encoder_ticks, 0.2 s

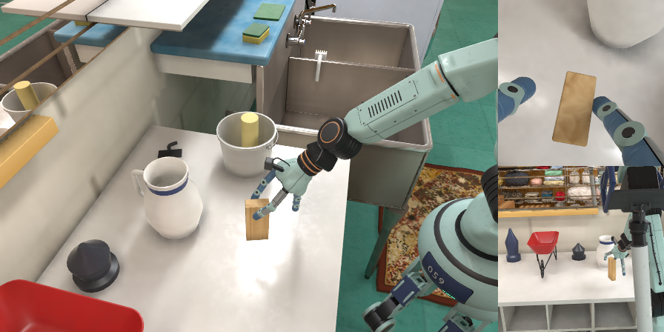R joints 39 11 118 77 13 26, 461 -325 138, 61 -29 -74, -62 -75 -22, 106, tips 0 -52 149, 13 13 155, -98 56 126. Torso joints 280. Camera 783 177 832, -36 -63 -69, -86 51 -1
2492,2176,3389,2921,2195,2344,106,0,-52,149,13,13,155,-98,56,126,280

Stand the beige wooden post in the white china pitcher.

2492,2176,3389,2921,2195,2344,102,0,-46,150,12,12,155,-98,56,126,280
